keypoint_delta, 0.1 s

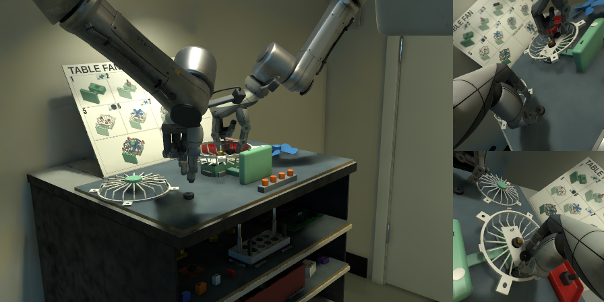R 4 284 1144, 0 100 0, -100 0 5, 14, tips 15 29 135, 16 72 135, 7 47 78, -11 43 71. L -83 278 926, 0 100 0, 38 0 -92, 19, tips 14 -26 134, 16 -75 135, 7 -46 80, -11 -44 71. Camera 346, 0 25 97, 100 2 0

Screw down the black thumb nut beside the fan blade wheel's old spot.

R499500501497500498506500497t500500500i500499500m500500501r500500500 L500500500498500504502500496t500501500i500501500m500500500r500500500
